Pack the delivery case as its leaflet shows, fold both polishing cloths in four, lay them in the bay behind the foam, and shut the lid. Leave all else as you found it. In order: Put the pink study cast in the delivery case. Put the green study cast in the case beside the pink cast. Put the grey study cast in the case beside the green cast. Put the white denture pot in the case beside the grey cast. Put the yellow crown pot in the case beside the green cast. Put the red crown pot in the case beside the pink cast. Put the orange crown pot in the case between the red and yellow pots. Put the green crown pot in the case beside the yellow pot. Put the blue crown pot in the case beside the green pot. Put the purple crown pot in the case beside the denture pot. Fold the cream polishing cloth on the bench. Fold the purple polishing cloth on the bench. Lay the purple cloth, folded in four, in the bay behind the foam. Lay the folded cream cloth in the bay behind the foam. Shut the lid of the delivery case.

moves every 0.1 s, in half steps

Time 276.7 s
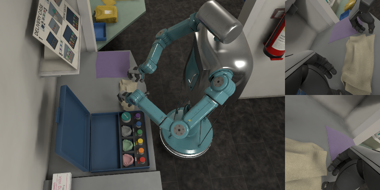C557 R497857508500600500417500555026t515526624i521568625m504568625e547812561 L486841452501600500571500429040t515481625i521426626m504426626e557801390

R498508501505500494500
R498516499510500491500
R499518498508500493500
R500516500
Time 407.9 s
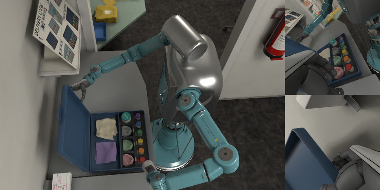C557 R420809436512501401401501488041t515521624i521578625m504577625e500810524 L518814337500600500542500409031t515476624i521430625m504431625e589744332

R525494501500494515500
R527496500502494514500
R527496500502494514500i499498500
R527496500501494516500i499497500
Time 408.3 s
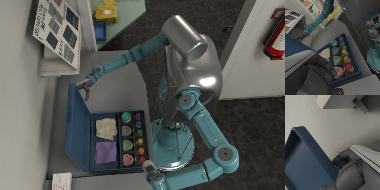C557 R425808436515504401402490484044t515518625i521579625m504576625e503812525 L518814337500600500542500409031t515476624i521430625m504431625e589744332

R525496501501494516500i499496500
R527498498502494514500
R527498500502494514500i500496500
R527500500500494515500
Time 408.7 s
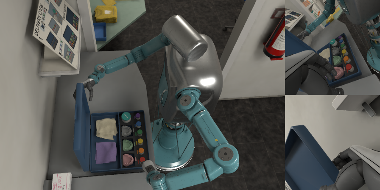C557 R431807436519507402404480480044t515517625i520577626m504576625e505815526 L518814337500600500542500409031t515476624i521430625m504431625e589744332

R527500500501496516500i501496500
R527500500503496516500
R527502500502494514500
R527502500502494514500i500498499
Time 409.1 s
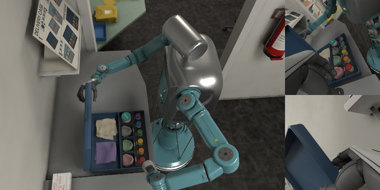C557 R437808436521511403408469477043t515517625i521575626m504576625e509818527 L518814337500600500542500409031t515476624i521430625m504431625e589744332

R527504498502494514500
R527504500503496516500
R527504500503496516500
R525506501504496513500i499500500e510506512
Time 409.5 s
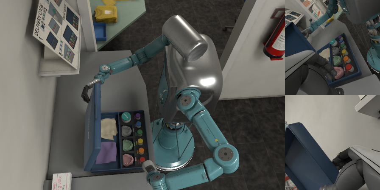C557 R443809436522516404413460473043t515517625i521574625m504576625e512820528 L518814337500600500542500409031t515476624i521430625m504431625e589744332

R523506501503496511500e508504512
R520506502501496510500i500501501
R516504499500498508500
R508502500502498506500
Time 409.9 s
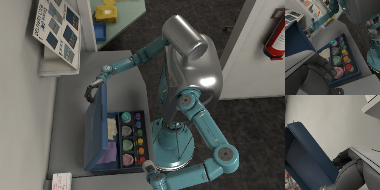C557 R447810437523519404416454471044t515517625i521576626m504576625e514822529 L518814337500600500542500409031t515476624i521430625m504431625e589744332

hold
R500500500
hold
Ri500500499
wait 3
R498498499t500494500i500506501m500506501
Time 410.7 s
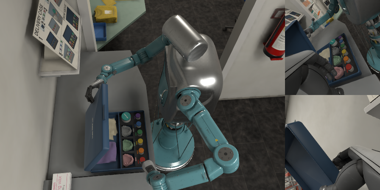C557 R447810436524520405417453470044t515517625i521576625m504576625e514821529 L518814337500600500542500409031t515476624i521430625m504431625e589744332

R495496497501500504500
R503500497500498508500i500505500m500505500
R514504498501498510500
R521508500503498511500
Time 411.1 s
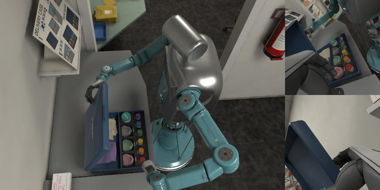C557 R448810436524521405419450469055t515512625i521582626m504582626e514822528 L518814337500600500542500409031t515476624i521430625m504431625e589744332

R523510501504498513500
R528512502505496515500
R528512502503496516500
R527514500503496518500
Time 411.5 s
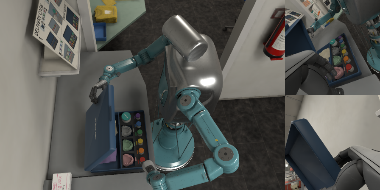C557 R454813436523527406426442465056t515512625i521583625m504582625e517824530 L518814337500600500542500409031t515476624i521430625m504431625e589744332

R527516498505498517500
R527518500505498517500
R525516501505496515500
R523518501505496515500
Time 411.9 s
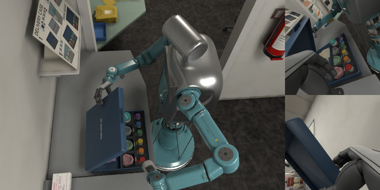C557 R459816436521533408435435462056t515512625i521583625m504582625e521826530 L518814337500600500542500409031t515476624i521430625m504431625e589744332

R523518501505498517500
R523518501503498518500
R523522501505498515500
R521522500505498515500
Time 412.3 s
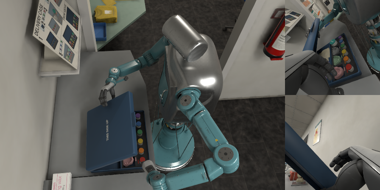C557 R464821436518538409444428459057t515510625i521583625m504582625e525828531 L518814337500600500542500409031t515476624i521430625m504431625e589744332

R521522500505498517500
R521522500505498517500t500502500
R519524500505500517500
R517524501505500515500
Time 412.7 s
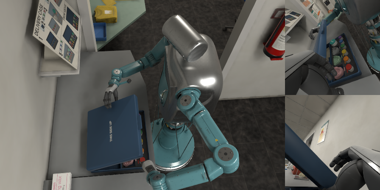C557 R468826437513544411453424455057t515510625i521583625m504582625e529829531 L518814337500600500542500409031t515476624i521430625m504431625e589744332

R517524501505500515500
R515522502505498515500
R515522502507498515500t499502499e507502508
R513522502507500515500e509502508
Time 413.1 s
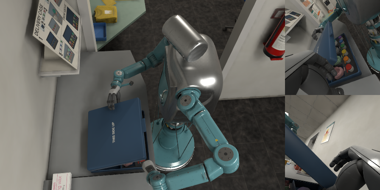C557 R471830437509548412461421453057t515511625i521583625m504582625e532830531 L518814337500600500542500409031t515476624i521430625m504431625e589744332

R511522503505500515500e512504505
R509520503504500513500t500502500
R507518504503500511500
R506516505503500510500
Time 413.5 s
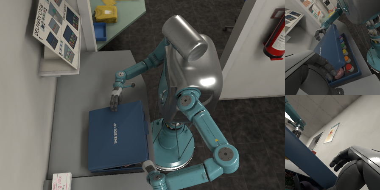C557 R474836437503552414470419450056t515511624i521583625m504582625e534831532 L518814337500600500542500409031t515476624i521430625m504431625e589744332

R505514503502500508500
R502510501504502507500
R502508501t499502501
R501504502501500502500
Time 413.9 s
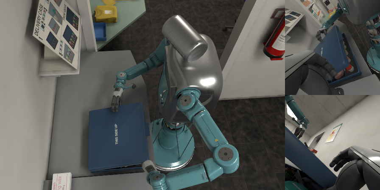C557 R474838438500553415474418449056t515511624i521583625m504582625e536832532 L518814337500600500542500409031t515476624i521430625m504431625e589744332

hold
hold
R500498500t500503500
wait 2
R500502500501500502500t500504499
R501504502502500506500
